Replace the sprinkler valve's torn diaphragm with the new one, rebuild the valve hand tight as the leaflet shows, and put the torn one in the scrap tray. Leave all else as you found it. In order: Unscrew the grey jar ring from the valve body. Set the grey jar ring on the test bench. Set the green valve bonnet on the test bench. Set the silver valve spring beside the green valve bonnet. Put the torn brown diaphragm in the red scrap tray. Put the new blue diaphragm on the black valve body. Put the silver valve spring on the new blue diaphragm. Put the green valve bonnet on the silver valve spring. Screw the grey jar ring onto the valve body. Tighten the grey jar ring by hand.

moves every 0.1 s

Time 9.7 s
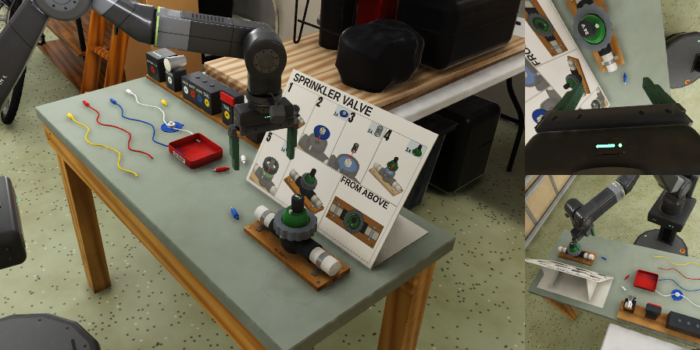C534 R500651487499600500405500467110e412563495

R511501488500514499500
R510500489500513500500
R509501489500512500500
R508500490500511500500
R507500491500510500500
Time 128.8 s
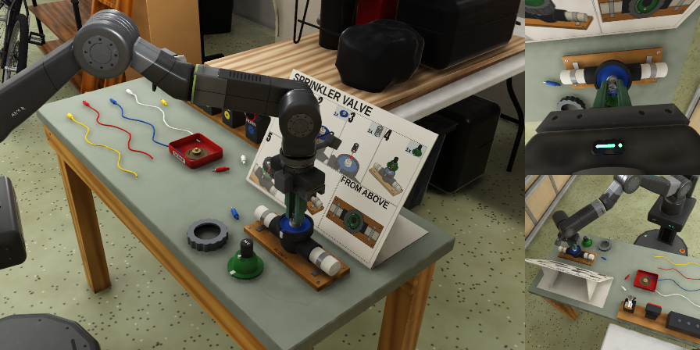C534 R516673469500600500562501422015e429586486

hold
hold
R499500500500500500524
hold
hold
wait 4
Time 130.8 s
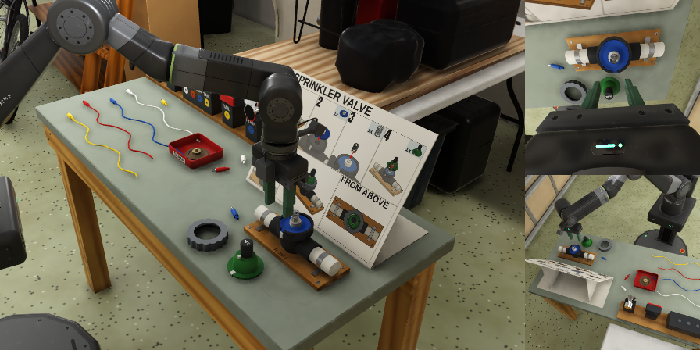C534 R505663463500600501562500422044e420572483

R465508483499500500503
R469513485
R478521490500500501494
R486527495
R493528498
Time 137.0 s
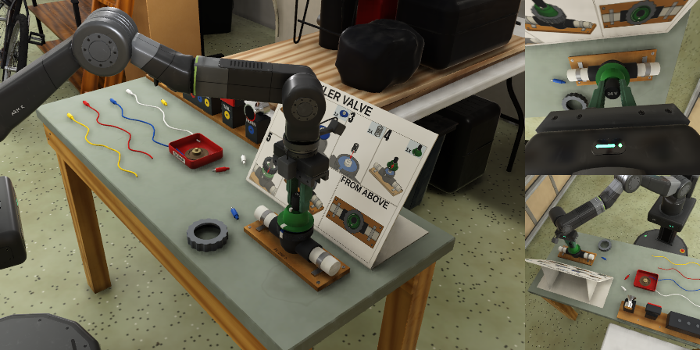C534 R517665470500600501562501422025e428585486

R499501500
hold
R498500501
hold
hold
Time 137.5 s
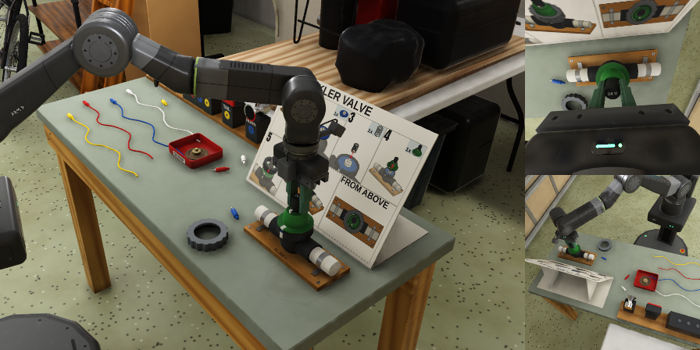C534 R517666470500600500562501422025e429585486

R499498500
hold
R499499500
R499500500
R499501500
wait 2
R498499500
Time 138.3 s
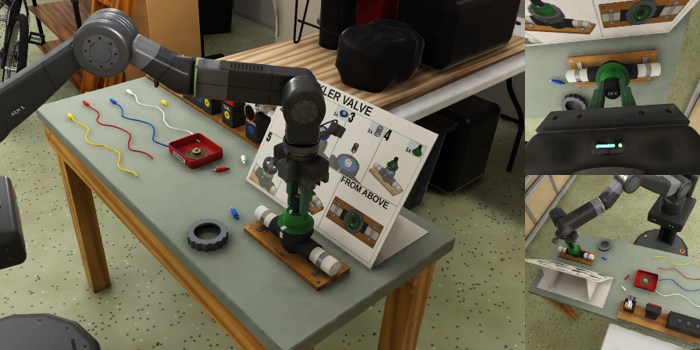C534 R517666470500600501562501422025e429585486

hold
hold
R498500500
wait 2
R498499500
R498499500500501500521
hold
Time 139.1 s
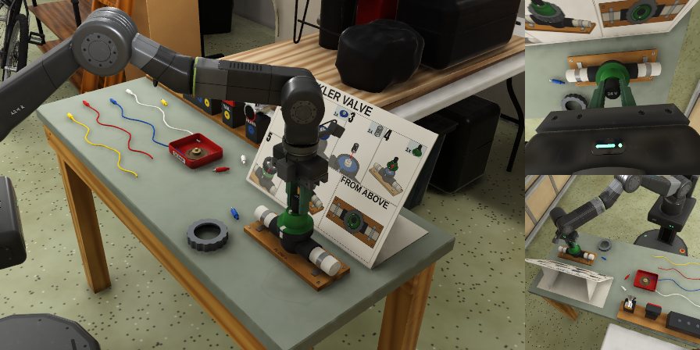C534 R517667470500600501562500422025e428585486

R499498500
hold
hold
hold
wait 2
R498495500
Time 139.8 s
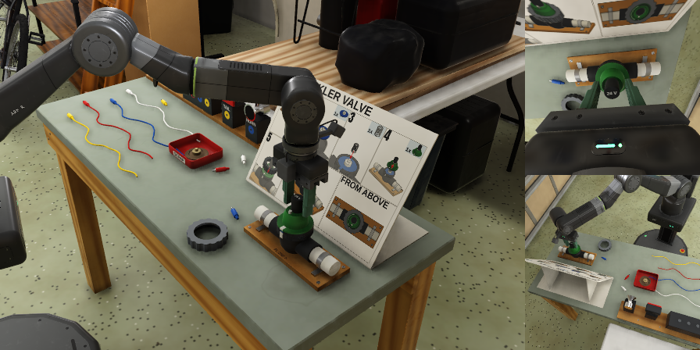C534 R517666469500600501562500421046e428585486

R498489500500500500505
R499483501
R499480501500499500500
R495476501500498500500
R490474502500496500509
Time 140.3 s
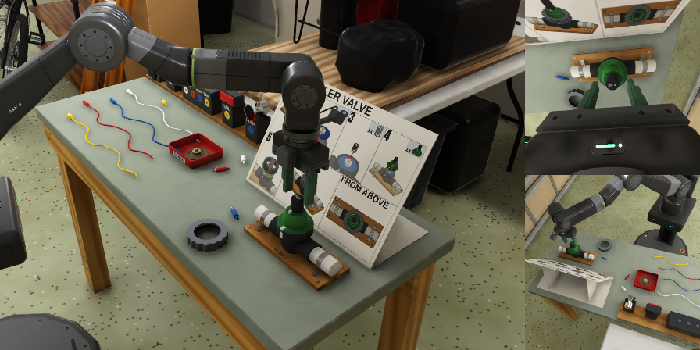C534 R517658469500600501563501422051e427582486

R479485505500491500500
R467500508500486500510
R461509509500483500500
R461511508499482500510
R461513507499482500500
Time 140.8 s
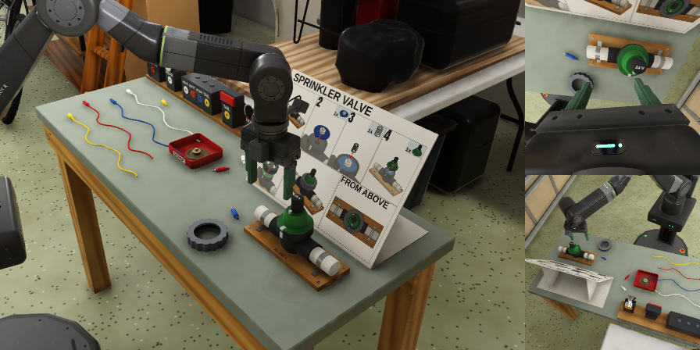C534 R501658473500600500580500440080e415566488

R460512507500482500509
R460511507500482500500
R460511508500482500510
R460512509500482500500
R462514508500482500506
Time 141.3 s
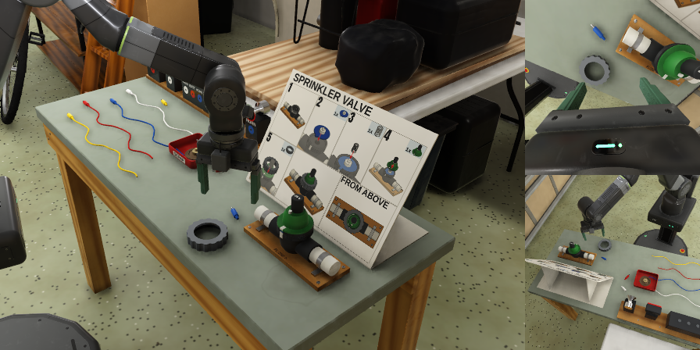C534 R480665477501600500595500470099e404554490

R468519507500484501500
R475525505500487501500
R484529504500492500500
R491528502500495500500
R496524501
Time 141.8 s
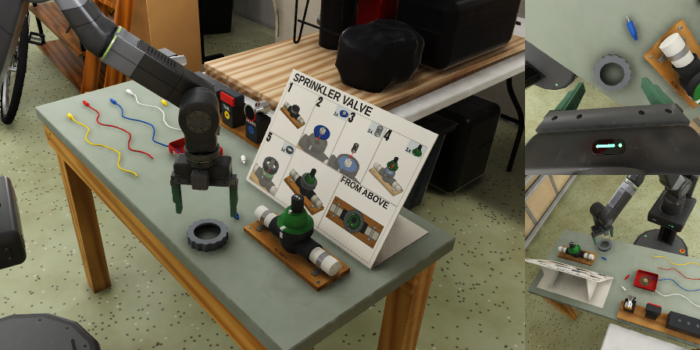C534 R469677479500600500599500490105e404555491

R499519500500499500500
R500514500
R500509500
R499504500
hold
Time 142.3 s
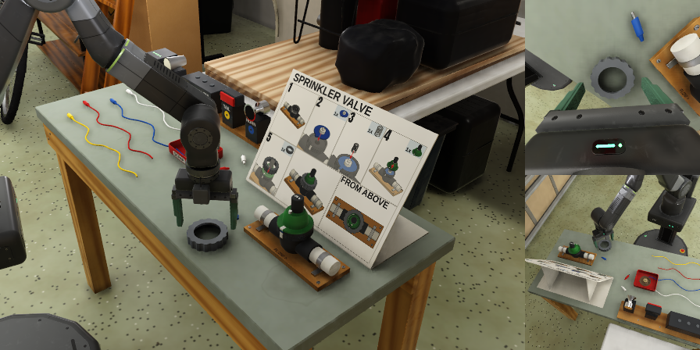C534 R469685479500600500600500492105e408558492

hold
R499499501
R499499501500499500500
hold
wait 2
R499503500500501499500
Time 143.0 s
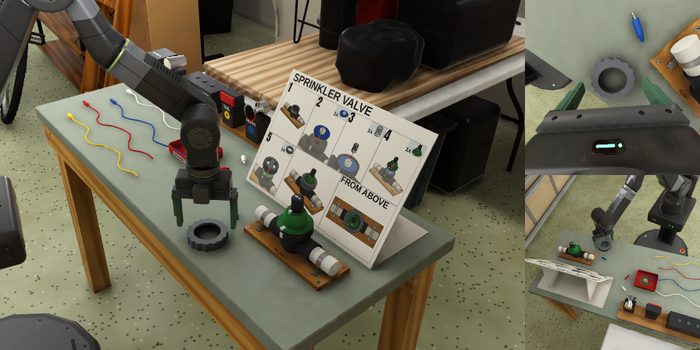C534 R469685480500600500600500492105e408558492

R499506500500503499503
R499508500500504500503
R499509499500503500503
R499511499500503500503
R499511500500504500494
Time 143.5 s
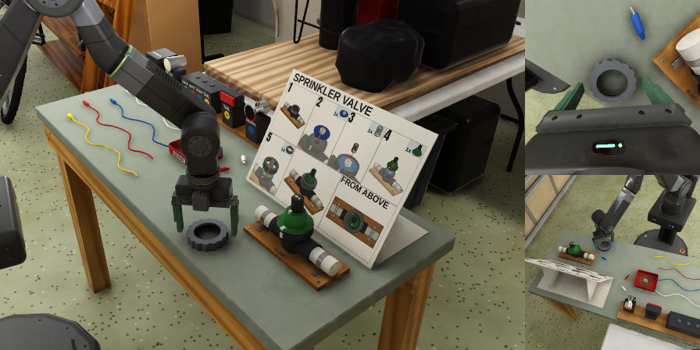C534 R469690479500600500599500487108e410561492

R500509501500504500500
R499507501500503500500
hold
R499501500
R499499500
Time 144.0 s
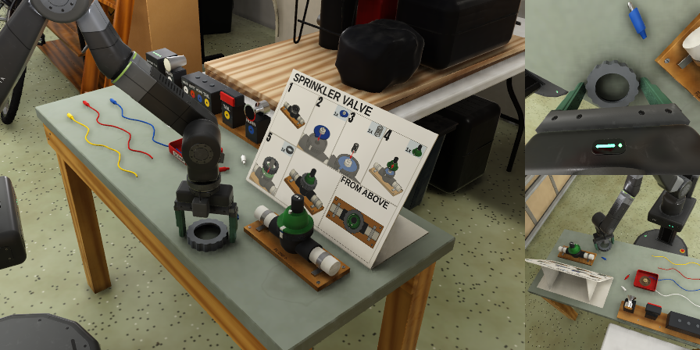C534 R469693479500600500598500483102e412563492

R499499500500500500460
R499499500500500500460
R499499500500500500490
R499499500500500499490
R499499500500500499490
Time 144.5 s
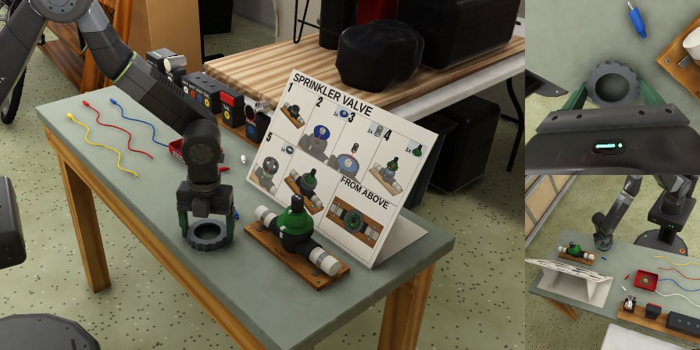C534 R469693479500600500598500483089e412563492

hold
hold
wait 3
R499495501
R499491500500499500500
R499486500
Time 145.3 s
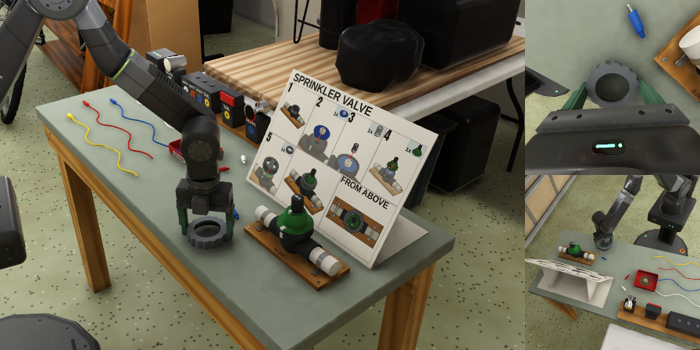C534 R469691479500600500599500483089e411562492

R499483500500499500500
R498479501500499500500
R498475500500498500500
R499471500500498500500
R499468500500498500500
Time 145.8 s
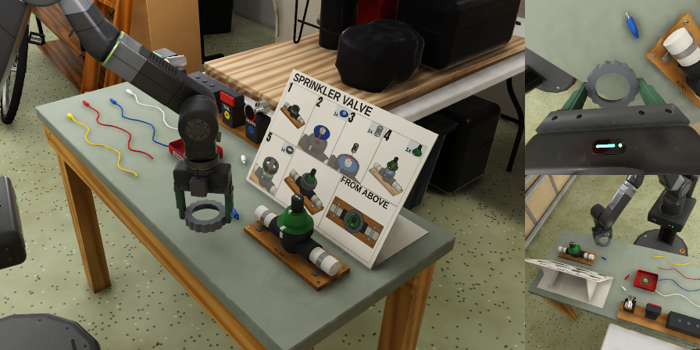C534 R469679479500600501599500486089e405556491

R499464501500497500500
R499461501500497500500
R503460500500494500500
R508462498500490500500
R514469497500486500500
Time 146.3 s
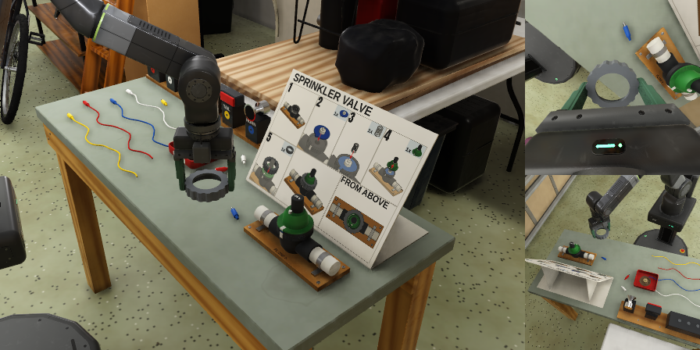C534 R472659479500600501600500499089e396548490

R518477496500483500500
R520485495499482500500
R520490495499481500500
R521493495500481500500
R521494495500482500500
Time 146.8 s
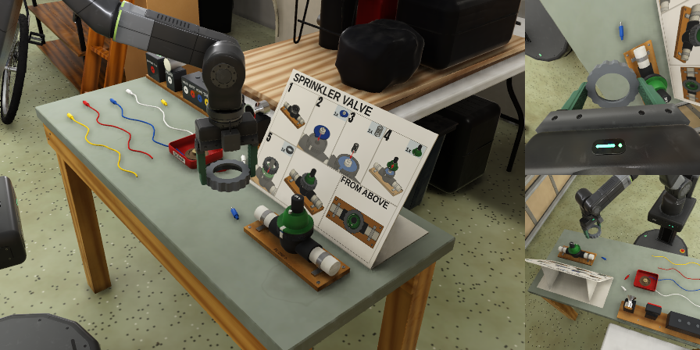C534 R482653476500600500596500529089e400552489

R521495496500482499500
R521496496500482499500
R521497496500482499500
R521498496500481500500
R521497496500481500500
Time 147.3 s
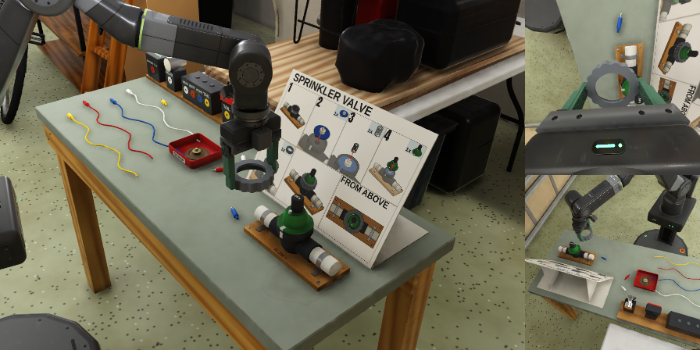C534 R495651474500600500578500563089e409559488

R521496496500482500500
R521496496500482499500
R521496496500482499500
R520496495500482500500
R520496495500482500500
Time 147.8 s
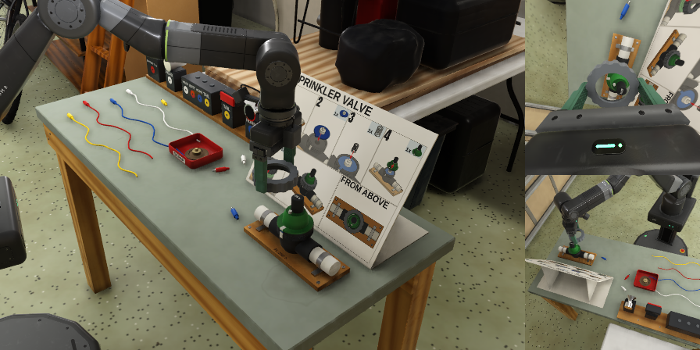C534 R507650471499600500553500585089e417568487

R521498496500481499500
R520501496500482499500
R517511497500485500500
R513522498500489500500
R506529500
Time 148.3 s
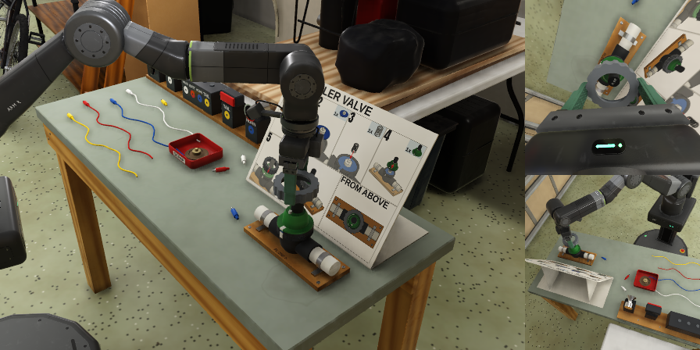C534 R516656469499600500528500596089e426580486

R500529500500498499500
R498526501
R498523501
R499519500
R499515500
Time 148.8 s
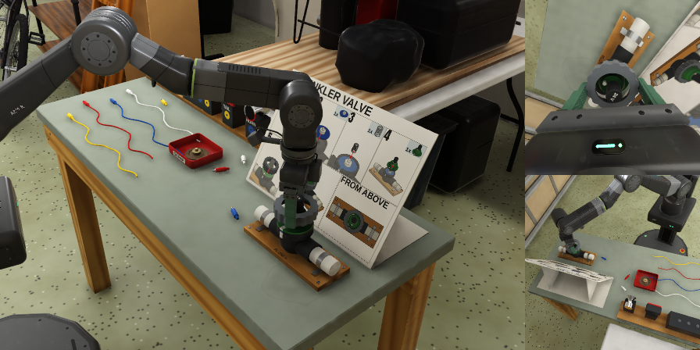C534 R516668469500600500527500596089e428584486

R499510500
R499507501
R499503501
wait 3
R499499500
hold
hold
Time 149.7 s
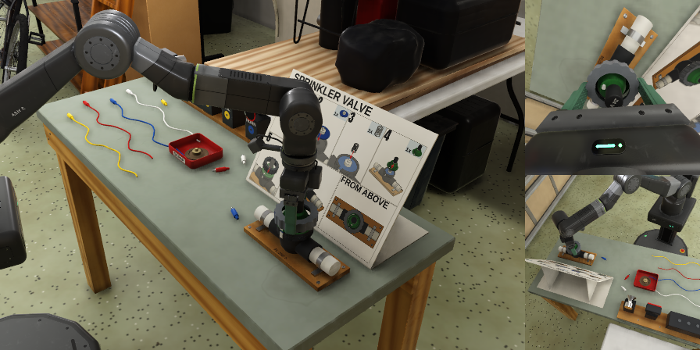C534 R516672469500600500527500596089e429586486

hold
R498500500
R498501500
R498501500
R498501501
R498502501
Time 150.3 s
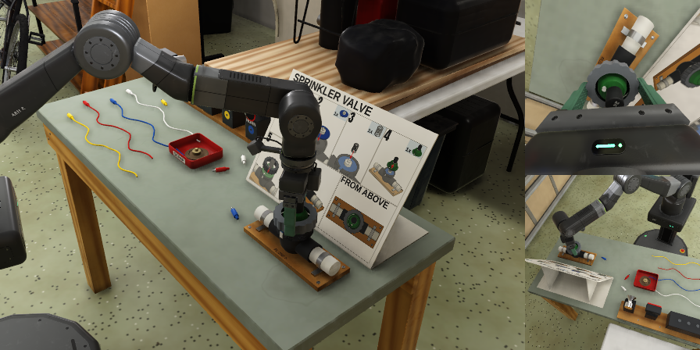C534 R516673469500600500527500596089e429586486

R499502501
R499502500
R499501500
R498501500
R498501501
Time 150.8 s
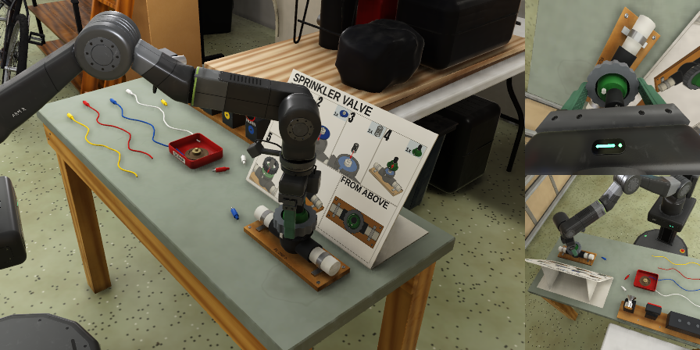C534 R516675469500600500527500596089e429587486

hold
hold
hold
R498500500
R498501500
R498501501
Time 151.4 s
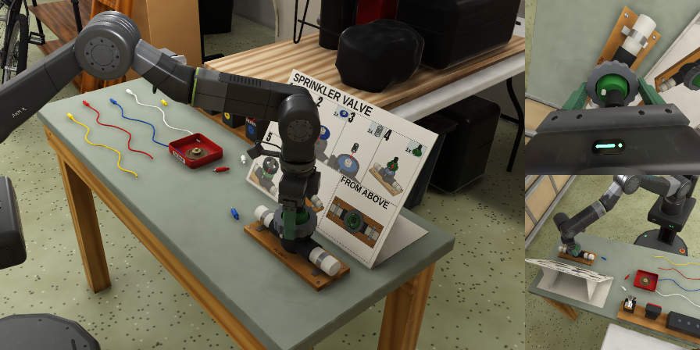C534 R516676469500600500527500596089e429587486

R498501501
R498500501
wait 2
R498500501500506500500
R498500501500512500500
R498500501500517500500
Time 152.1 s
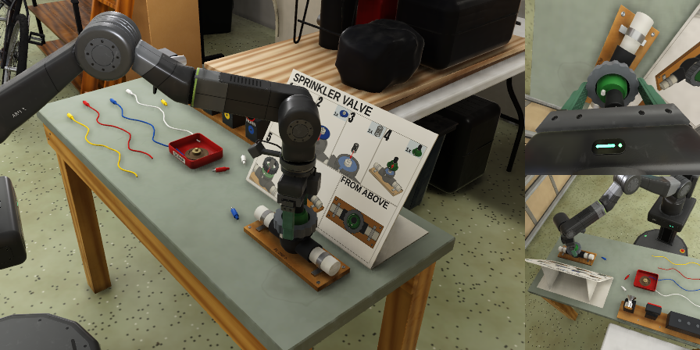C534 R516676469500600500535500594089e429587486

R498500501500519500500
R498500501500522500500
R498500501500524500500
R498500501500525500500
R498500501500525500500
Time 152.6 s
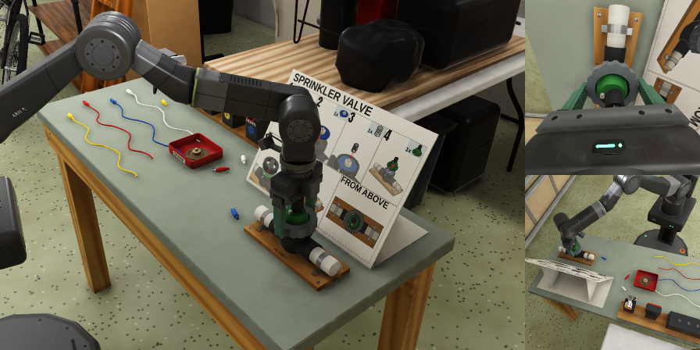C534 R516676469500600500566500575089e429587486

R499500501500525500500
R498500500501524500500
R498500500501523500500
R498500500500521500500
R498500500500518500500
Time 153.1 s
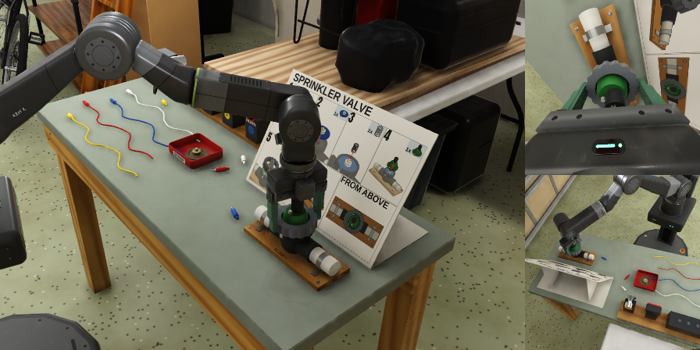C534 R516676469500600500591500541089e429587486

R498500500501514500500
R498500500500509500500
hold
hold
R498500500500508500500
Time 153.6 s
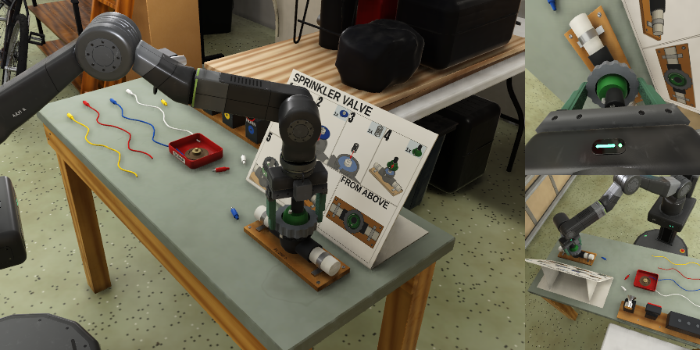C534 R516676469500600500597500524089e430587486

R498500500500516500500
R498500500500520500500
R498499500500523500500
R498499500500525500500
R498499499500527500500
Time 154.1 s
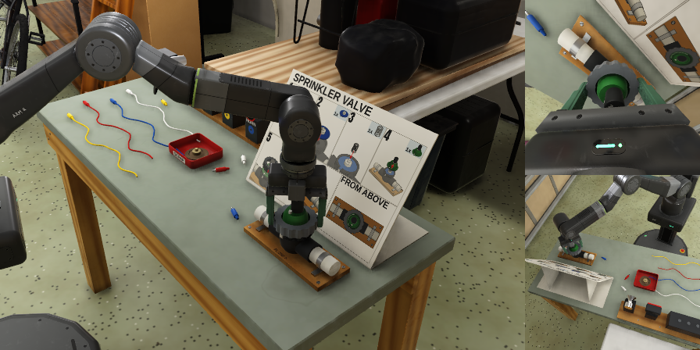C534 R516676469500600500600500492089e430587486

R498499499500529500500
R498499499500531500500
R498499499500533500500
R498499500500534500500
R498499500500536500500
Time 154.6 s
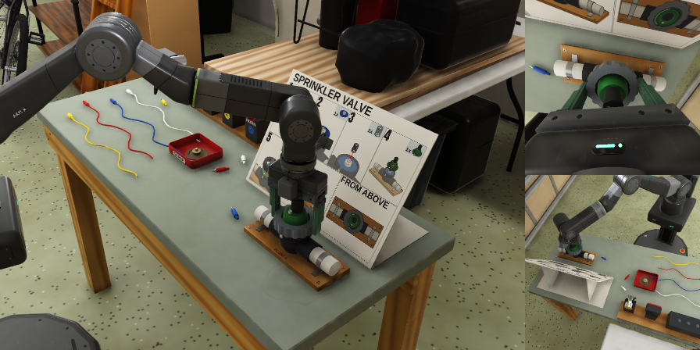C534 R516676469500600500580500440089e430587486

R498500500500537500500
R497500500501538500500
R497500500501538500500
R497500500500539500500
R497499500500540501500
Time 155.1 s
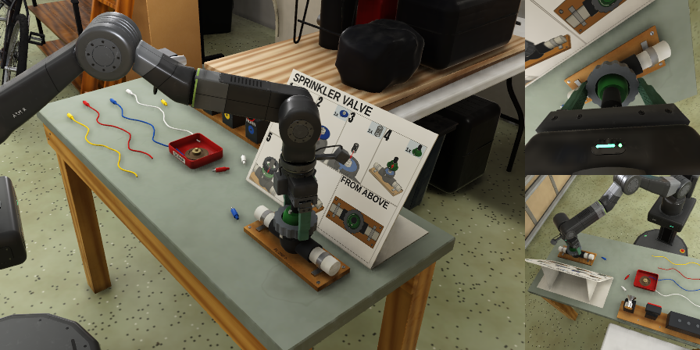C534 R516676469500600500525500403089e430587486

R497500500501541501500
R497500501501541500500
R497500500501541500500
R497500500501542500500
R497500501501542500500
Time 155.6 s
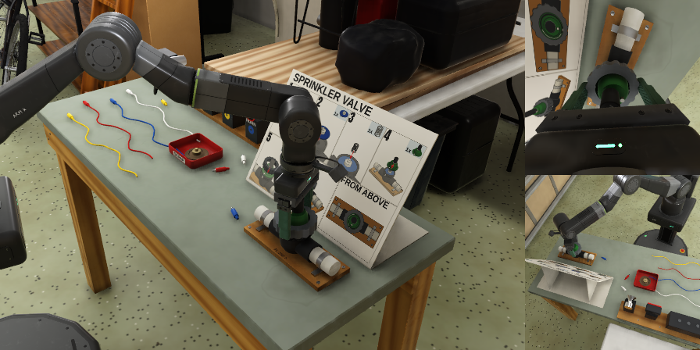C534 R516676469500600500452500412089e430587486

R497500501501541500500
R498500501501541500500
R498500501501540500500
R498500501501540500500
R498500501501539500500
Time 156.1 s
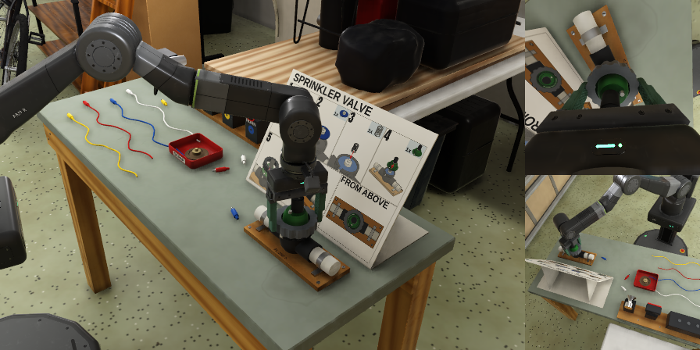C534 R516676469500600500403500476089e430587486

R498500501501538500500
R498500501501537500500
R498499501501536500500
R498499501500535500500
R498499501500534500500
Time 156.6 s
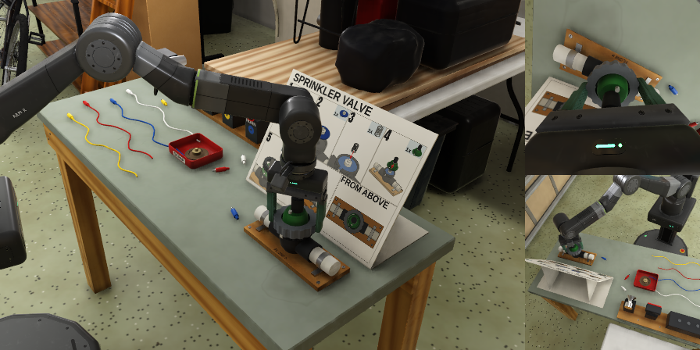C534 R516676469500600500407500536089e430587486

R498499501500532500500
R498499501500530500500
R498499501500528500500
R498499501500526500500
R498499501500524500500
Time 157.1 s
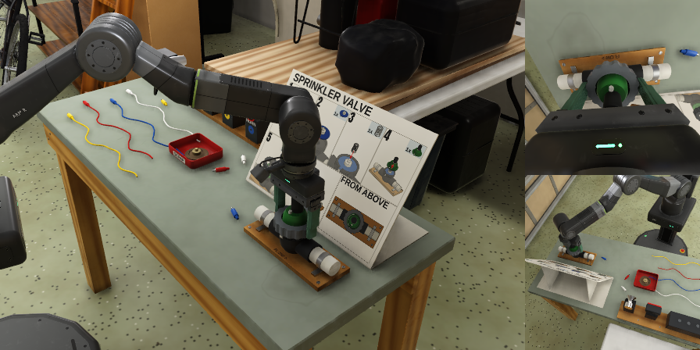C534 R516676469500600500444500583089e430587486

R498499501500522500500
R499499501500519500500
R499499501500511500500
hold
hold
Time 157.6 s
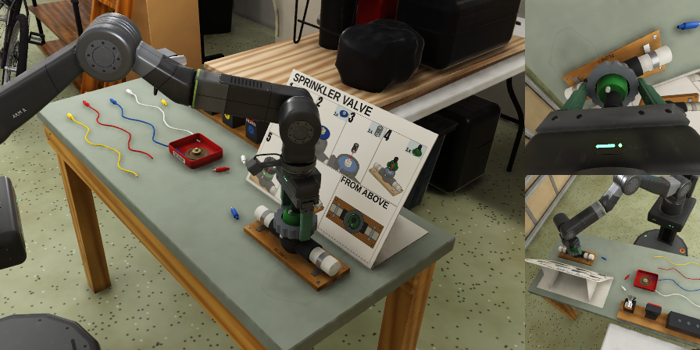C534 R516676469500600500467500594089e430587486

R499499501500500500517
hold
hold
hold
hold
R498499500
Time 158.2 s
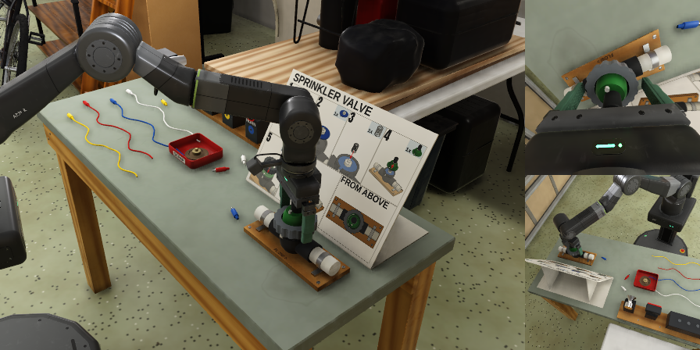C534 R516676469500600500467500594106e430588486

R498499500500498500500
R499499500500490500500
R499499500500480500500
R499499500500473499500
R499499500500469499500
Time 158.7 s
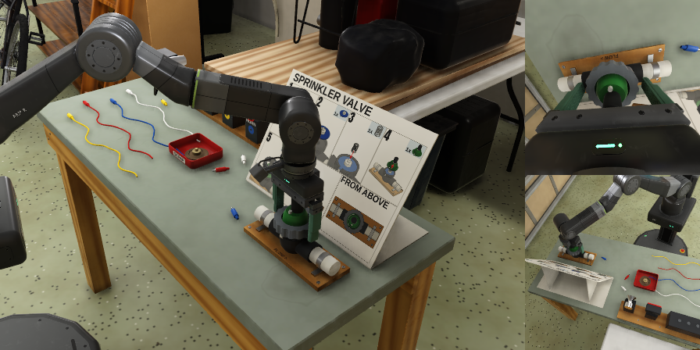C534 R516676469500600500439500580106e430587486

R499498500500465500500
R499498500500463500500
R499499500500460500500
R498499501500458500500
R498499501500455500500
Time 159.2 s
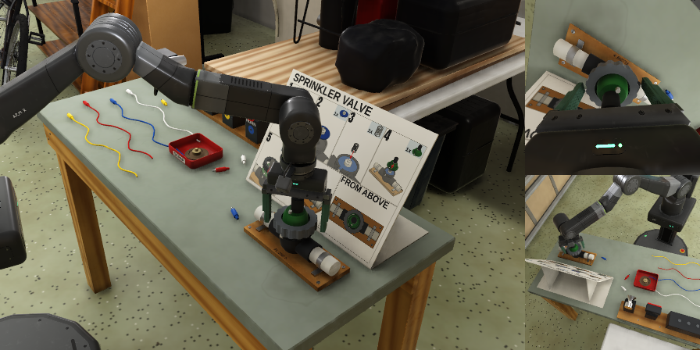C534 R516676469500600500402500519106e430588486

R498498501500453500500
R499499500500452500500
R499499500500451499500
R499499500500449499500
R498498500500447500500
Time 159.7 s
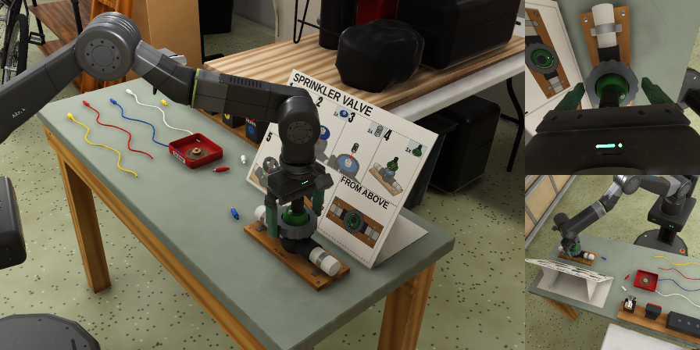C534 R516676469500600500425501434106e430587486

R499499500500447500500
R499499500500446500500
R499499501500446500500
R499499501500446500500
R499499501500446499500
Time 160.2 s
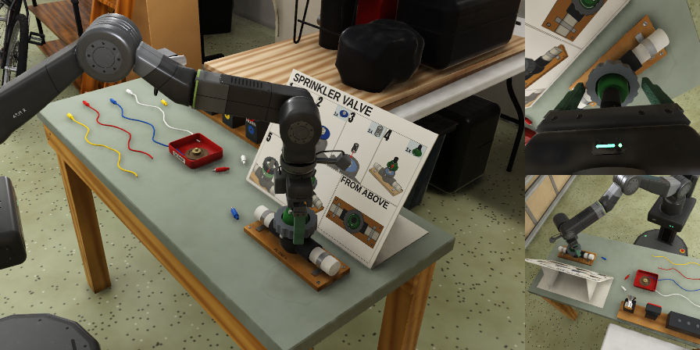C534 R516676469500600501515501401106e430588486

R498499500500446499500
R498498500499446500500
R499499500499447500500
R499499501500448500500
R499499500500449500500
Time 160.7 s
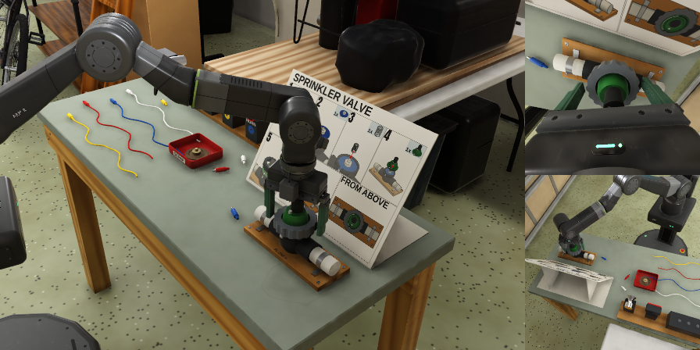C534 R516676469500600500591500458106e430587486

R499498500500451499500
R499499501500452499500
R498499501500454500500
R499499500500456500500
R499499500500459500500
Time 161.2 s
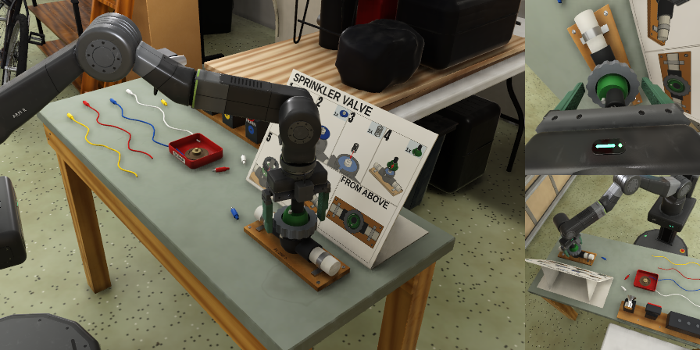C534 R516676469500600500591500540106e430587486

R499499500500462500500
R499499501500464500500
R499499500500467499500
R499499500500470499500
R499499501500475500500
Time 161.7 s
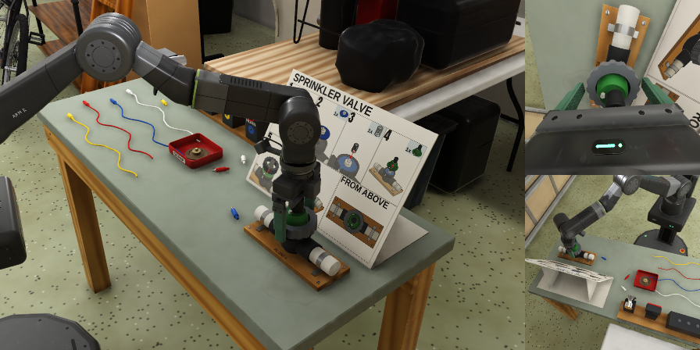C534 R516676469500600500551500586106e430587486

R499499501500485500500
hold
hold
R499499500500500500460
R499499500500500500460
